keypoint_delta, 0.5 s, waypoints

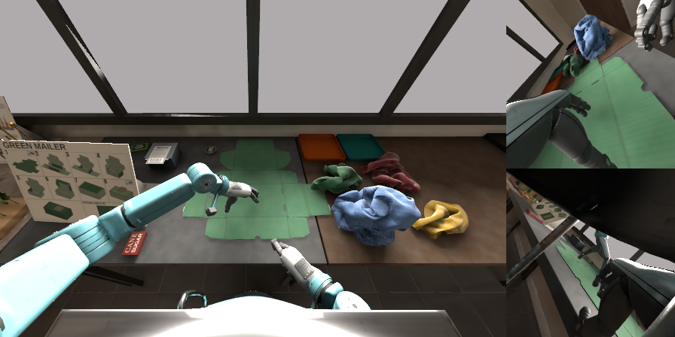R 80 579 143, -28 87 40, -49 -49 72, 28, tips 16 18 106, 16 77 107, 6 44 74. L -42 570 318, 0 100 0, -93 0 -37, 96, tips 15 12 123, 21 -106 124, 5 -100 127. Base. Head 0 49. Camera 1452, 0 75 66, 100 0 0

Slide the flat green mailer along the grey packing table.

R453471554524510475530517494t500500500i500500500m500500500 L451483512513501478488500525t499500500i500500500m499494498 B500500500 E501500
